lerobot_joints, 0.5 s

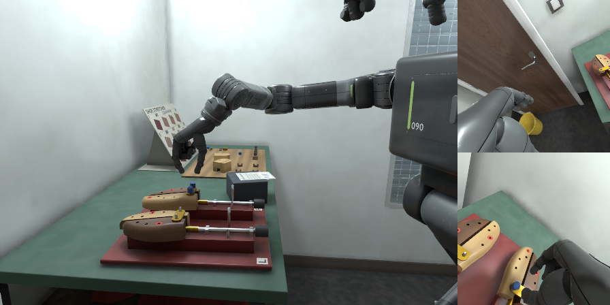R joints 83 39 -78 93 49 -81 66, 590 -196 151, 0 -1 -100, 98 -21 0, 13, tips 15 27 125, 15 67 125, 7 43 72, -10 40 66, -22 39 59. L joints 135 55 -80 116 98 -105 67, 358 224 444, 0 0 -100, -100 -10 0, 96, tips 15 12 123, 21 -106 124, 4 -106 125, -13 -107 122, -28 -104 102. Torso joints 295. Base. Camera 604 560 361, -15 -96 -22, -99 15 0
{"right_j1.pos": 83.0, "right_j2.pos": 39.1, "right_j3.pos": -78.1, "right_j4.pos": 92.9, "right_j5.pos": 49.4, "right_j6.pos": -80.7, "right_j7.pos": 65.7, "right_grip.pos": 14, "right_thumb_x.pos": 15.2, "right_thumb_y.pos": 26.9, "right_thumb_z.pos": 124.8, "right_index_x.pos": 15.2, "right_index_y.pos": 66.6, "right_index_z.pos": 125.4, "right_middle_x.pos": 6.5, "right_middle_y.pos": 43.5, "right_middle_z.pos": 72.0, "right_ring_x.pos": -10.0, "right_ring_y.pos": 40.1, "right_ring_z.pos": 65.7, "right_little_x.pos": -21.6, "right_little_y.pos": 38.7, "right_little_z.pos": 59.1, "left_j1.pos": 135.1, "left_j2.pos": 55.3, "left_j3.pos": -80.0, "left_j4.pos": 116.3, "left_j5.pos": 98.4, "left_j6.pos": -104.8, "left_j7.pos": 66.6, "left_grip.pos": 100, "left_thumb_x.pos": 15.1, "left_thumb_y.pos": 12.0, "left_thumb_z.pos": 123.1, "left_index_x.pos": 21.1, "left_index_y.pos": -105.7, "left_index_z.pos": 124.2, "left_middle_x.pos": 4.0, "left_middle_y.pos": -106.2, "left_middle_z.pos": 125.3, "left_ring_x.pos": -12.5, "left_ring_y.pos": -106.9, "left_ring_z.pos": 121.5, "left_little_x.pos": -28.1, "left_little_y.pos": -104.4, "left_little_z.pos": 102.2, "t1.pos": 294.9, "forward.pos": 0.0, "left.pos": 0.0, "turn_left.pos": 0.0}

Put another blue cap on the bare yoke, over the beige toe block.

{"right_j1.pos": 86.3, "right_j2.pos": 38.9, "right_j3.pos": -77.5, "right_j4.pos": 92.6, "right_j5.pos": 52.3, "right_j6.pos": -83.1, "right_j7.pos": 64.4, "right_grip.pos": 13, "right_thumb_x.pos": 14.5, "right_thumb_y.pos": 27.5, "right_thumb_z.pos": 124.8, "right_index_x.pos": 14.8, "right_index_y.pos": 65.7, "right_index_z.pos": 125.4, "right_middle_x.pos": 6.5, "right_middle_y.pos": 43.5, "right_middle_z.pos": 73.4, "right_ring_x.pos": -10.1, "right_ring_y.pos": 40.1, "right_ring_z.pos": 65.4, "right_little_x.pos": -21.2, "right_little_y.pos": 38.9, "right_little_z.pos": 59.1, "left_j1.pos": 135.0, "left_j2.pos": 55.4, "left_j3.pos": -80.0, "left_j4.pos": 116.5, "left_j5.pos": 98.3, "left_j6.pos": -104.7, "left_j7.pos": 66.7, "left_grip.pos": 100, "left_thumb_x.pos": 15.0, "left_thumb_y.pos": 12.0, "left_thumb_z.pos": 123.1, "left_index_x.pos": 21.1, "left_index_y.pos": -105.6, "left_index_z.pos": 124.2, "left_middle_x.pos": 4.0, "left_middle_y.pos": -106.2, "left_middle_z.pos": 125.3, "left_ring_x.pos": -12.6, "left_ring_y.pos": -106.9, "left_ring_z.pos": 121.5, "left_little_x.pos": -28.1, "left_little_y.pos": -104.4, "left_little_z.pos": 102.2, "t1.pos": 296.0, "forward.pos": 0.0, "left.pos": 0.0, "turn_left.pos": 0.0}
